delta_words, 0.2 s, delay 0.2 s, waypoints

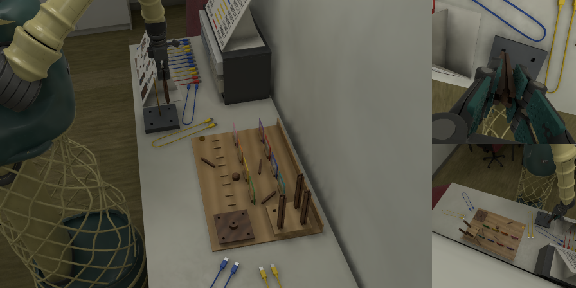R -268 1034 1499, 0 100 -1, 19 -1 -98, 17. Base. Camera 2068, -3 70 72, 100 5 0

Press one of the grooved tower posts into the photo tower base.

R left 2 down 14 near 2 tipaway 0 close 17 B500500500
